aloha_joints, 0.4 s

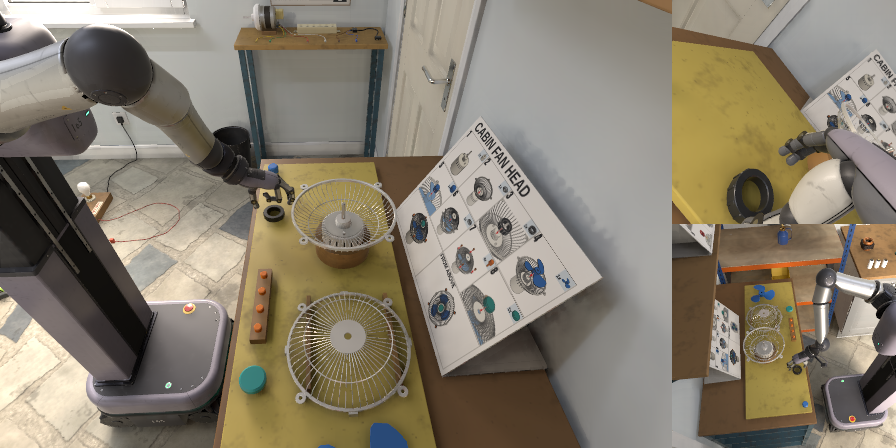R joints 114 14 34 118 29 52 -46, 472 -7 59, 12 5 -99, 99 8 13, 67, tips 13 0 104, 20 80 105, 5 79 105, -8 34 56. Torso joints 844. Base. Camera 580 -679 630, 5 72 -69, 100 -5 1
[1.984, 0.241, 0.598, 2.062, 0.512, 0.909, -0.797, 0.83, 0.013, 0.000, 0.104, 0.020, 0.080, 0.105, 0.005, 0.079, 0.105, -0.008, 0.034, 0.056, 0.844, 0.000, 0.000, 0.000]

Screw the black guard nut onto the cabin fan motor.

[1.969, 0.174, 0.574, 1.959, 0.687, 0.775, -0.904, 0.79, 0.013, 0.002, 0.104, 0.020, 0.077, 0.105, 0.005, 0.078, 0.105, -0.008, 0.034, 0.056, 0.844, 0.000, 0.000, 0.000]
